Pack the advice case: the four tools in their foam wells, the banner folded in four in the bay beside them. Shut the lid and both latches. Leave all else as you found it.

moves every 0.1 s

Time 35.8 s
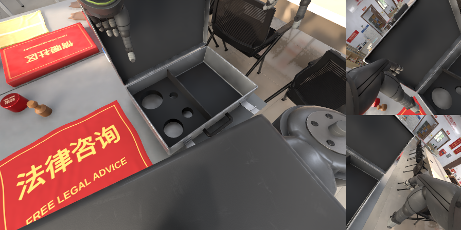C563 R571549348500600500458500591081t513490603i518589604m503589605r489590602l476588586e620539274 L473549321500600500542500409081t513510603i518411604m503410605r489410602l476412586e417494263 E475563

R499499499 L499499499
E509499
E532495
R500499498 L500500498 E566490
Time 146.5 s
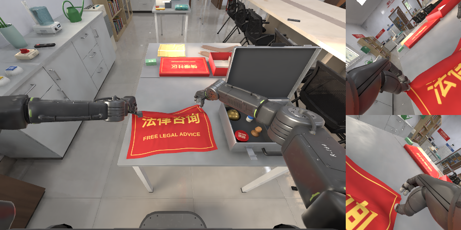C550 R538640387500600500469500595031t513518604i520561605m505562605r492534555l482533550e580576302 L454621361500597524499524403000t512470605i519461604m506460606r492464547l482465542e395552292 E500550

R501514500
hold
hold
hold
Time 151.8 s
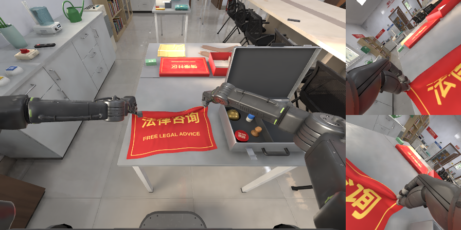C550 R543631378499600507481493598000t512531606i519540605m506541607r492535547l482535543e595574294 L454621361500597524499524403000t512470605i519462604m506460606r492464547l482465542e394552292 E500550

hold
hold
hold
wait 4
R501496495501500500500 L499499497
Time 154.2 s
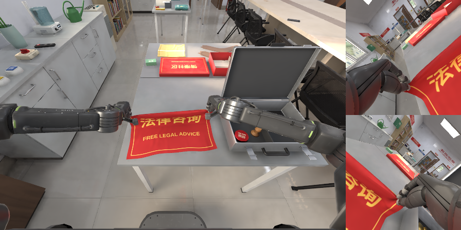C550 R544620360497596527489473596000t512531606i519540605m506541607r491536547l481535543e609574281 L450620352499596527505527404000t512470605i519461604m506460606r492464547l482465542e389553287 E500550

hold
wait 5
R501501494501500500500 L500501494502500501500
R502503489503500500500 L500503489503500501500
R502506482505500501500 L501506481505500501500
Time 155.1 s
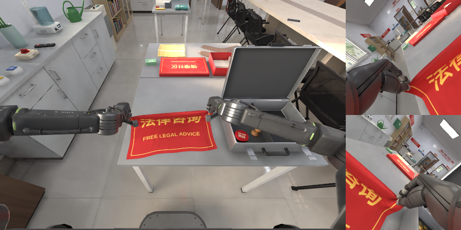C550 R544620358497596529489471595000t512531606i519540605m506541607r491536547l481535543e610574280 L450620350498596529505529404000t512470605i519461604m506460606r492464547l482465542e389553286 E500550

R502508477507500501500 L501509475507501500500
R502511473508500501500 L501511472508501500500
R503513472509500501500 L500512471509501500500e495514492
R503515473509500501500 L501514472509501500500e497515494
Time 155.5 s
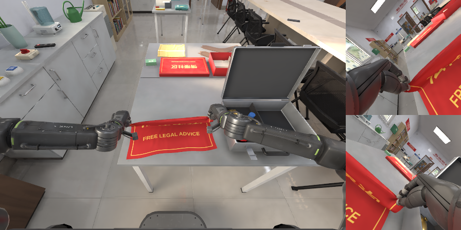C550 R545624351496593537490463592000t513531606i519540605m506541607r491536547l481535543e613577275 L450624342498593537504537407000t512470605i519461604m506460606r492464547l482465542e387558284 E500550

R503516474509500501500 L502515473509501500500e498520493
R503517475509500501500 L503516475509501500500e498526491
R502517476509500501500 L502517475509500501500e498530489
R502519476509500501500 L502519476509500501500e499532488
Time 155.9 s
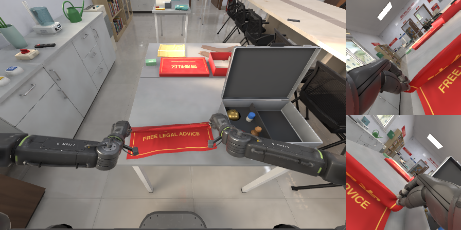C550 R546629344495589546490454588000t513531606i519540605m506541607r491536547l481535543e615581268 L451629335498589546503546411000t512470605i519461604m506460606r492464547l482465542e386565281 E500550

R502520477509500501500 L502520477509500500500e499534485
R503521478508500501500 L502521477509500500500e500537481
R503521478508500501500 L502522477509500500500e499541474
R503521479508500501500 L502523478509500500500e500542470
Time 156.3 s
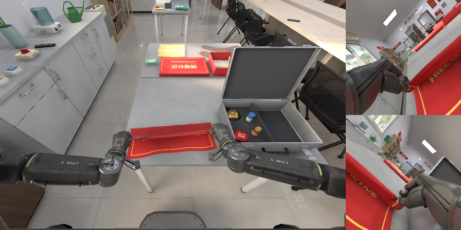C550 R546636337494584554491446584000t513531606i519540605m506541607r491536547l481535543e615585263 L451635328498584554503554416000t512469605i519461604m506460606r492464547l482465542e386576276 E500550

R502521480509500501500 L501523479509500500500e501539469
R501518483507500501500 L501520483508500501500e502531474
R501514487506500501500 L501515486e502522480
R501509492 L500509491504500500500
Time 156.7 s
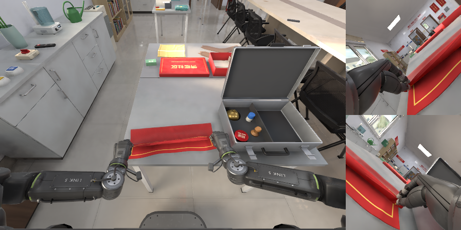C550 R547641333494580560491439579000t513531606i519540605m506541607r491536547l481535543e615589260 L452641324497580560503560420000t512470605i519461604m506460606r492464547l482465542e386587268 E500550

L500504495502500500500
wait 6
R500499499
hold
Rt502522492i498492497m498490494r500500501 Lt503475489i497508496m498509494l500500501
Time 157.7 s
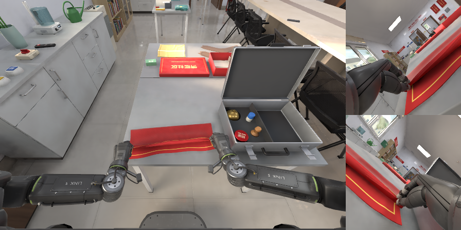C550 R547642332493579561492439579000t513531606i519540605m506541607r491536547l481535543e614589259 L452642323497579561503561421000t512470605i519461604m506460606r492464547l482465542e387589266 E500550

R500498498t501509496i501502500m499501497r500500503l500500502 L500498498t502489495i500497500m499498498r500501501l500500502
R500497498t500493499i502517502m500514499r500498507l501497504 L500497498t500506499i502484502m500485500r500501505l501502506e498501496
Rt500485499i502520500m501519499r500499505l501498506 L500497498t500514499i501479501m500483500r500501505l500501504
Rt500483500i500517500m500518500 Lt500517500i500483500m499481500
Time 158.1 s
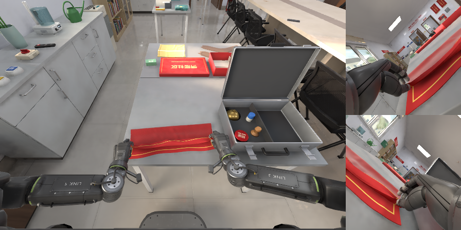C550 R547641332493579561492439579014t513526605i521553606m506553606r491534552l482533547e615589259 L452642323497579561503561421012t513473604i521449606m506448605r492466551l482467547e386589265 E500550

Rt500490500i499509499m500510500r500500502l500500503 Lt500511500i499489499m499489500l500500501
R500499499m500503500 Lt500504500m499495500r500500502l500500501
Rr500500502 Ll500500501
Rr500500501 Ll500500501
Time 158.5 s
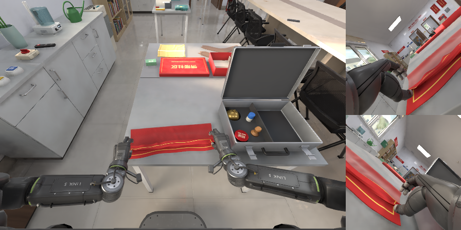C550 R547641332493579561492439579033t513516605i520562605m506562606r491534555l482533550e615589259 L452641323497579561503561421034t513484604i520438605m505438605r492466554l482466548e386589265 E500550

Lt500499500r500501502l501501502
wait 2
R500498499 L500498499
R500491499e500491502 L500491499e500492500
R500482499e500482502 L500482499e500483500
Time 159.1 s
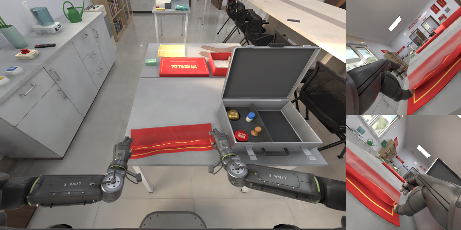C550 R547641332493579561491439579033t513516605i520562605m506562606r491534555l482533550e615589259 L452641323497579561503561421033t513483604i520438605m505438605r492467555l482467550e386589265 E500550

R500474499e500474501 L500474499e500475500
R500472499e500471501 L500471499e500472500
R500474499e499473501 L500474499e500473500
R500481499e499480501 L500481499e500480500
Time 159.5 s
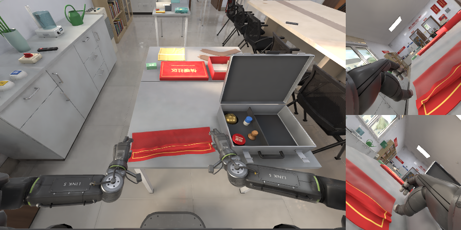C550 R547641332493579561491439579033t513516605i520562605m506562606r491534555l482533550e615590259 L452641323497579561503561421033t513483604i520438605m505438605r492467555l482467550e386590265 E500550

Re500489500
L500496499
hold
hold
R499499500 L501499500
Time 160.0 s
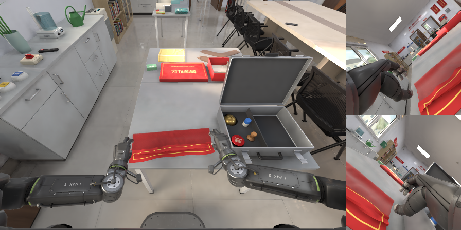C550 R547641332493579561491439579033t513516605i520562605m506562606r491534555l482533550e615589259 L452641323497579561503561421033t513483604i520438605m505438605r492467555l482467550e386589265 E500550

R495499501497500499500 L504500501497501500500
R490499502493499499500 L510500503493502500500
R483500503488499498500 L516500505488503500500
R478501504485498498500 L521500506485504500500
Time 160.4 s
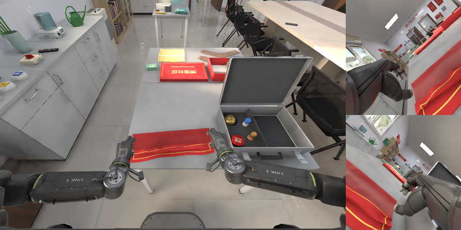C550 R544642333494584554490445583033t513516605i520562605m506562606r491534555l482533550e614589261 L455642324498584555501555416033t513483604i520438605m505438605r492467555l482467550e387589266 E500550

R476501504483498498500 L523500507483505500500
R476502503481498498500 L523501506482505500500
R478502502481498497500 L522501505481505500500
R479503501481498497500 L520502504481505500500
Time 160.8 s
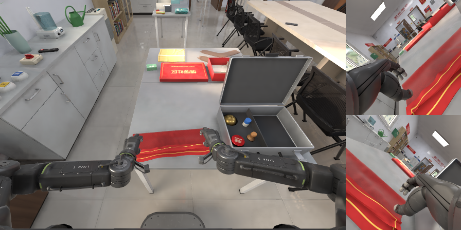C550 R536643333495593537488463592033t513516605i520562605m506562606r491534555l482533550e610590268 L462643325500593537497537407033t513483604i520438605m505438605r492467555l482467550e390588272 E500550

R482503501481497497500 L519502502481505500500
R484504500481497497500 L516503502481505500500
R486503500481497497500e488492524 L515503501481505500500
R487504499481497497500e488491524 L513504500481504501500
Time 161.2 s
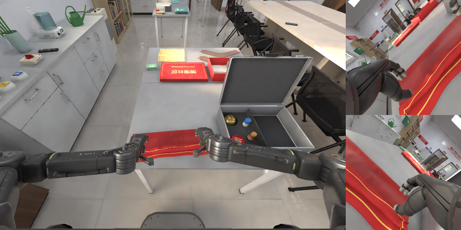C550 R531645333498599517484483597033t513516605i520562605m506562606r491534555l482533550e606589275 L468645325501599517491517402033t513483604i520438605m505438605r492467555l482467550e393587277 E500550

R489504498481497497500 L512504500481504501500
R490505498481497496500 L510505500481503502500
R490506498482497496500 L510507499481504502500
R491508498482496496500 L508508499481504502500
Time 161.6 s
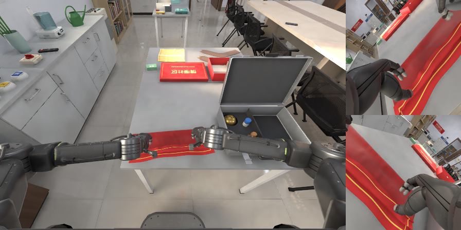C550 R528647332501600496481504598033t513516605i520562605m506562606r491534555l482533550e602587281 L471647325499600496487496401033t513483604i520438605m505438605r492467555l482467550e396585282 E500550

R493512497483497497500 L507512498483503502500
R495515497485497497500 L505515498485503501500
R497517496489498498500 L503517498489502501500
R499515496 L501516498
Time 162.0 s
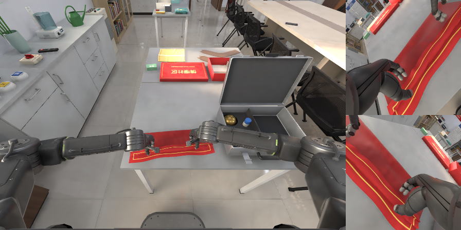C550 R527651331505598481478520596033t513516605i520562605m506562606r491534555l482533550e598587285 L472652324497598481485480403033t513483604i520438605m505438605r492467555l482467550e399586285 E500550

R500511496 L500511498
L500506498
hold
R500500499
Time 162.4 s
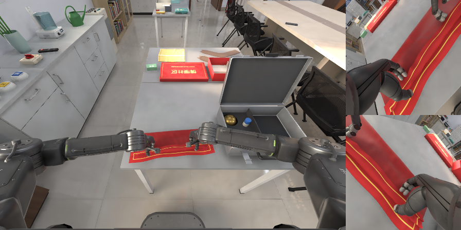C550 R527654330505598479478521595033t513516605i520562605m506562606r491534555l482533550e597588285 L472654324497598479484479403033t513483604i520438605m505438605r492467555l482467550e400587286 E500550

hold
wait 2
R500499498 L500500497
R500499495 L500500495
R501500492 L501500493
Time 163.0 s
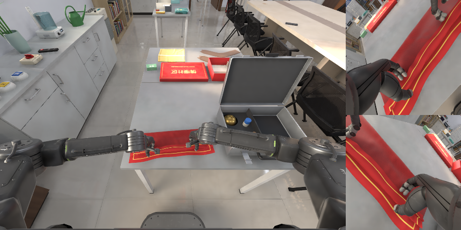C550 R527654330505598479478521595033t513516605i520562605m506562606r491534555l482533550e597588285 L472654323497598479484479403033t513483604i520438605m505438605r492467555l482467550e400587285 E500550

R501500489 L501499491
R501500488 L502499490
R501500488 L502499490
R501500488 L502499490
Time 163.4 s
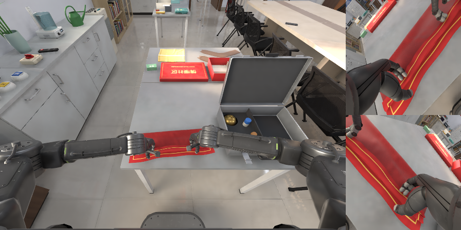C550 R527654326505598480478521595033t513516605i520562605m506562606r491534555l482533550e598588284 L473654320497598479484479403033t513483604i520438605m505438605r492467555l482467550e400587285 E500550

R502500488 L501500490
R502500489 L501500491
R501500491 L501500492
hold
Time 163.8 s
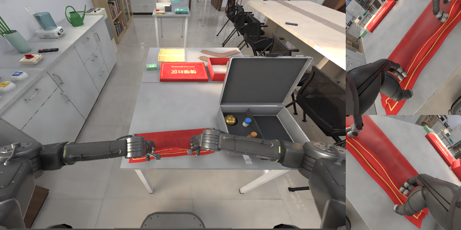C550 R528654323505598480478521595033t513516605i520562605m506562606r491534555l482533550e600588282 L473654318497598479484479403033t513483604i520438605m505438605r492467555l482467550e399588284 E500550

R500500497
L500500498
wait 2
L499497503e500495504
L499495507
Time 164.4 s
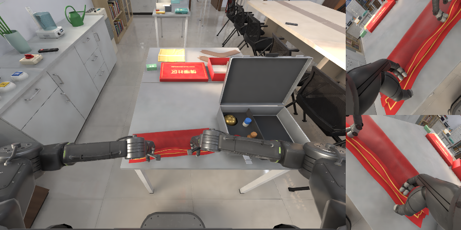C550 R528654323505598479478521595033t513516605i520562605m506562606r491534555l482533550e600589282 L473654317497598479484479403033t513483604i520438605m505438605r492467555l482467550e399588284 E500550

L498497510
L499500510
L499502507
R500500499 L499503503
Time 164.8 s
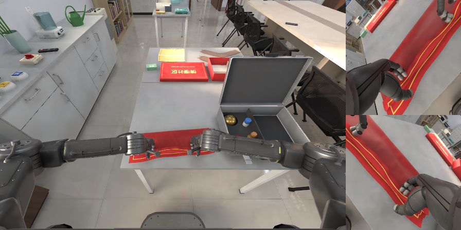C550 R528654323505598479478521595033t513516605i520562605m506562606r491534555l482533550e600589282 L473654320497598479484479403033t513483604i520438605m505438605r492467555l482467550e400587285 E500550

R501500495 L500503496
R501500491e503498499 L501502490
R501500487 L502501485
R501500486 L502500482
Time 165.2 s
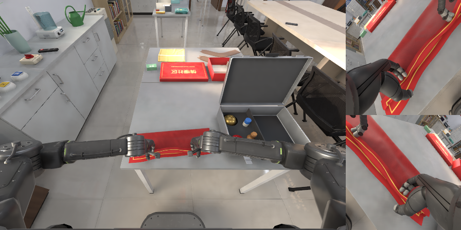C550 R528654321505598480478521595033t513516605i520562605m506562606r491534555l482533550e601588282 L473655319497598479484479403033t513483604i520438605m505438605r492467555l482467550e400587284 E500550

R502500484 L502499481
R502499484 L501499481
R502499484 L501499481
R501499484 L501499481
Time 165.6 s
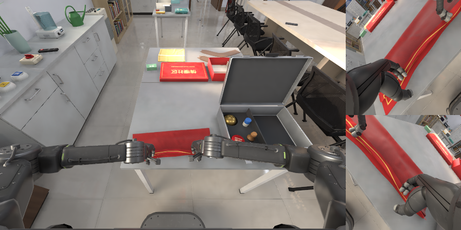C550 R528654316505598480478521595033t513516605i520562605m506562606r491534555l482533550e602589280 L473654313497598480484479403033t513483604i520438605m505438605r492467555l482467550e399589283 E500550

R502499485 L502499482
R501499487 L502500484
R501500490 L502500489
L501500493
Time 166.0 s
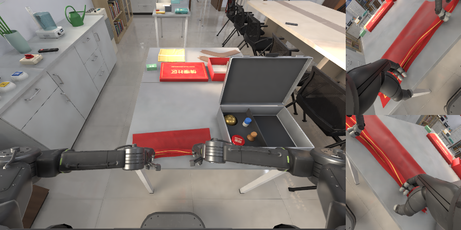C550 R529654312505598480478521595033t513516605i520562605m506562606r491534555l482533550e603589278 L474654308497598479485479403033t513483604i520438605m505438605r492467555l482467550e398590281 E500550

hold
hold
L500499499
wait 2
R502493502500501500500 L497493501500498500500
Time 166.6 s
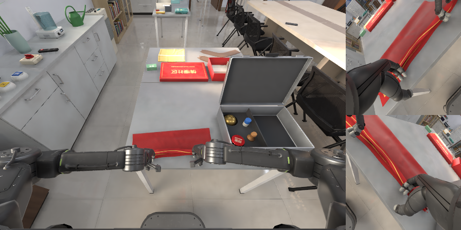C550 R529654312505598479478521595033t513516605i520562605m506562606r491534555l482533550e604589278 L474654307497598479485479403033t513483604i520438605m505438605r492467555l482467550e398590281 E500550

R504488505500502500500 L494487504500497500500
R510484511500503500500 L486483510500496500500e490485501
R515484517500503500500 L478484516500496500500
R521486523 L472487521
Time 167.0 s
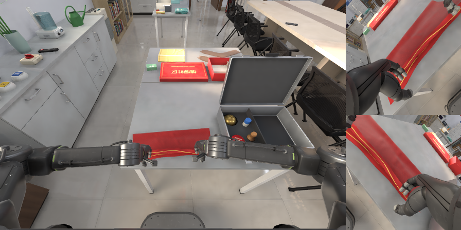C550 R532650316504598479480521596033t513516605i520562605m506562606r491534555l482533550e605587278 L469650311498598479488479403033t513483604i520438605m505438605r492467555l482467550e396586281 E500550

R525490526 L469491523500498500500
R527495528 L466496523
R527500527e508486499 L466500522
R523504522 L471503517
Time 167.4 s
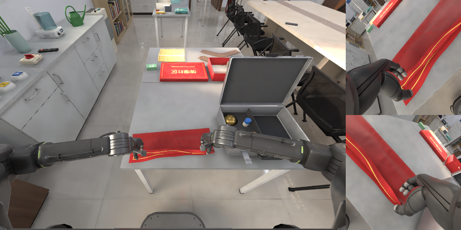C550 R540649324504598479481521596033t513516605i520562605m506562606r491534555l482533550e608582277 L459649318498598479490479403033t513483604i520438605m505438605r492467555l482467550e390581278 E500550

R517506516 L478505512
R510505509 L487505506
R505503504501500500500
L498501500
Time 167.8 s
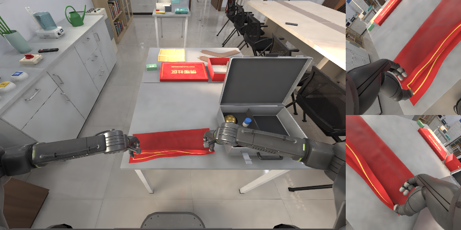C550 R544650328504598479481521596033t513516605i520562605m506562606r491534555l482533550e609581277 L455650321498598479490479403033t513483604i520438605m505438605r492467555l482467550e388579276 E500550

hold
hold
R496503496 L502504499
R492507493 L503508498
R491509490 L503511498
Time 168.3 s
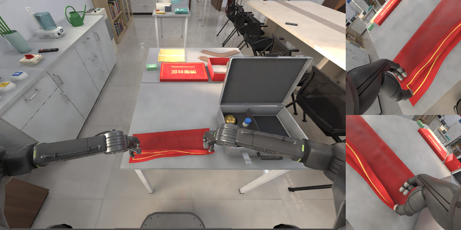C550 R543651327504598480481521596033t513516605i520562605m506562606r491534555l482533550e609582277 L455651321498598479490479403033t513483604i520438605m505438605r492467555l482467550e388580276 E500550

R492509488 L502511498
R493507487 L501509498
R495505486 L500507497
R497503484 L500504494
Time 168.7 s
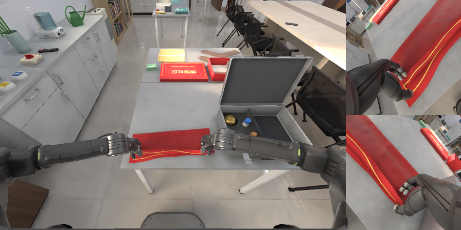C550 R540654323504598480481521596033t513516605i520562605m506562606r491534555l482533550e608584276 L456655320498598479490479403033t513483604i520438605m505438605r492467555l482467550e389582276 E500550

R498501483 L500502491
R499500482 L501501488
R500500482 L501500487
R500500482 L501500486
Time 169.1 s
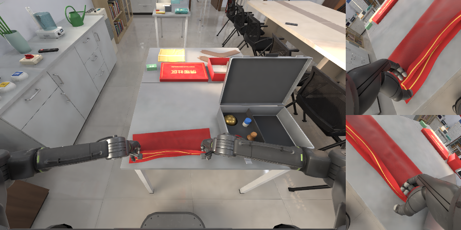C550 R540654318504598480481521596033t513516605i520562605m506562606r491534555l482533550e609584274 L456655318498598479490479403033t513483604i520438605m505438605r492467555l482467550e388582275 E500550

R500500483 L501499486
R500500487 L501499489
hold
hold
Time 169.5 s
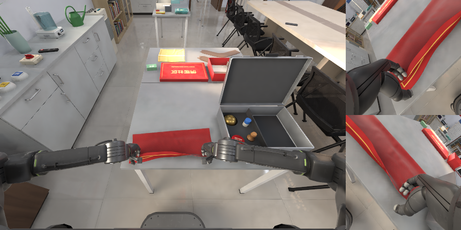C550 R540654314504598480481521596033t513516605i520562605m506562606r491534555l482533550e610585273 L456655314498598479490479403033t513483604i520438605m505438605r492467555l482467550e388583274 E500550

L500500498
R500499499
hold
hold
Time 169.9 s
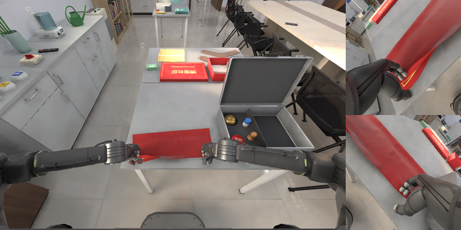C550 R540654314504598480481521596033t513516605i520562605m506562606r491534555l482533550e610585272 L456655314498598479490479403033t513483604i520438605m505438605r492467555l482467550e388583273 E500550

hold
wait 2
R500497499 L500499495
R500493499 L501500491
R500488500 L501500486e498499498
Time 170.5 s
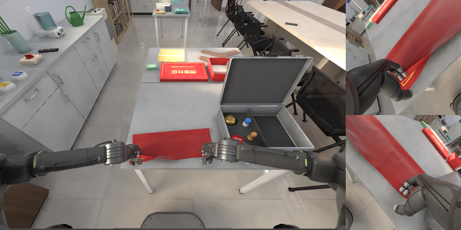C550 R540654314504598480481521596033t513516605i520562605m506562606r491534555l482533550e610584272 L456655313498598479490479403033t513483604i520438605m505438605r492467555l482467550e387583273 E500550

R501483501 L501499484
R501480503 L501499484
R501478504 L501498485
R501477506e502488506 L502498485
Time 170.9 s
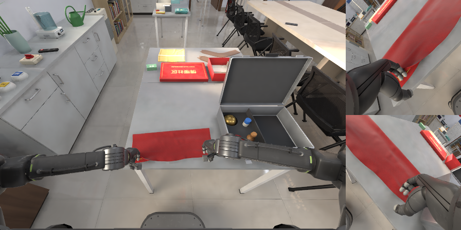C550 R540648315504598480481521596033t513516605i520562605m506562606r491534555l482533550e612582273 L456655308498598479490479403033t513483604i520438605m505438605r492467555l482467550e386582272 E500550

R501477507 L502495486
R500477510 L501488490
R499478511 L500480495
R499480511 L499471503
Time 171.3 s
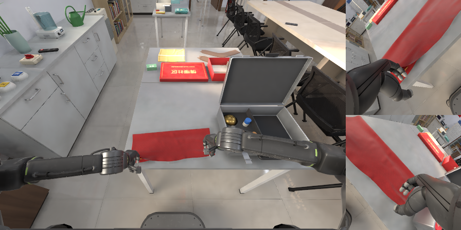C550 R540641318504598480481521596033t513516605i520562605m506562606r491534555l482533550e612579275 L457652305498598479490479403033t513483604i520438605m505438605r492467555l482467550e385581271 E500550

R500483510 L499466510
R500487508 L499462518
R500491506 L499463522
L499472519
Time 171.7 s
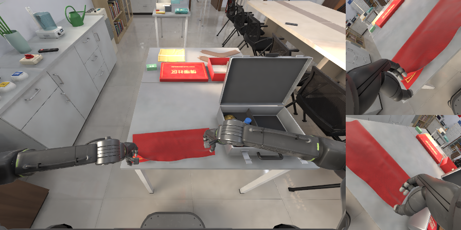C550 R540636321504598480481521596033t513516605i520562605m506562606r491534555l482533550e612577276 L456641310498598479490479403033t513483604i520438605m505438605r492467555l482467550e384577272 E500550

hold
hold
hold
hold
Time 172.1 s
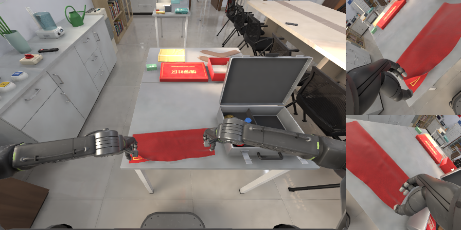C550 R540636321504598480481521596033t513516605i520562605m506562606r491534555l482533550e612577277 L456637313498598479490479403033t513483604i520438605m505438605r492467555l482467550e384575273 E500550

hold
L509518509e511509512
L518535518e522519520
L520544519e525524520
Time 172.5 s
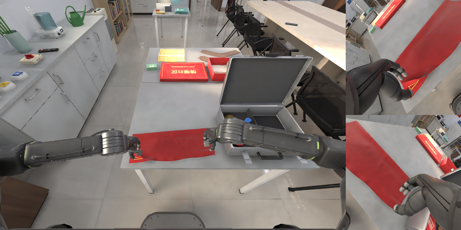C550 R540636321504598480481521596033t513516605i520562605m506562606r491534555l482533550e612577277 L459643316498598479490479403033t513483604i520438605m505438605r492467555l482467550e387577276 E500550

L515541514e521522514
L508533506501500500500
L501524500
L495514495
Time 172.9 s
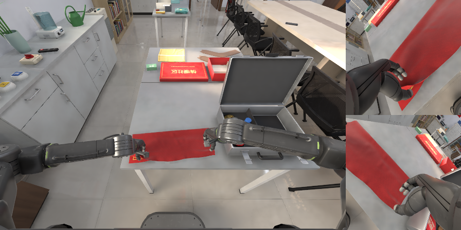C550 R540636321504598480481521596033t513516605i520562605m506562606r491534555l482533550e612577276 L462653318498598479490479403033t513483604i520438605m505438605r492467555l482467550e392583279 E500550

L489508492
L486504490
L484502488
L484500487
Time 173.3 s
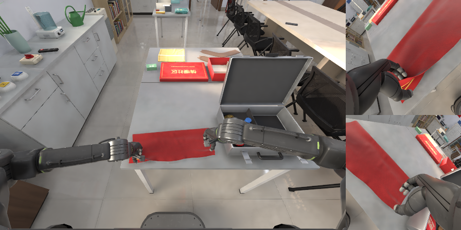C550 R540636321504598480481521596033t513516605i520562605m506562606r491534555l482533550e612577276 L457655316498598479490479403033t513483604i520438605m505438605r492467555l482467550e389583276 E500550

L484500485
L484499485
L486499484
L488498484
